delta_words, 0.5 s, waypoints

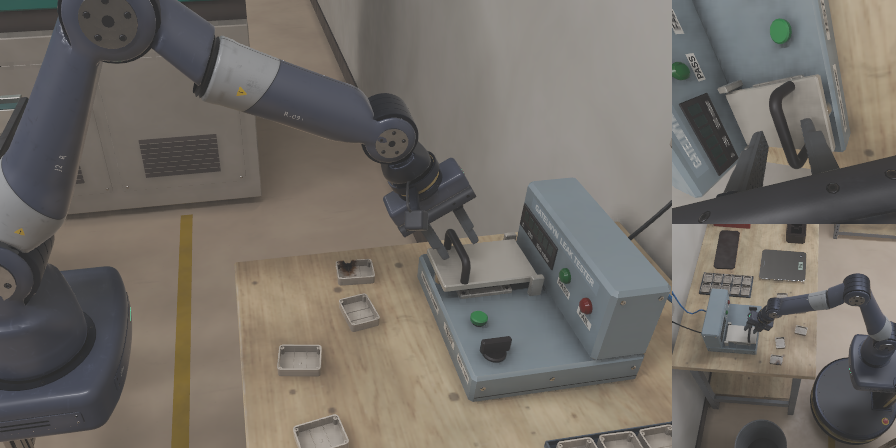R 172 571 736, 50 86 8, -85 50 -15, 36. Camera 694, 0 59 81, 100 0 0

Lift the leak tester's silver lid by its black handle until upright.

R right 7 down 12 away 1 tipaway 0 close 28
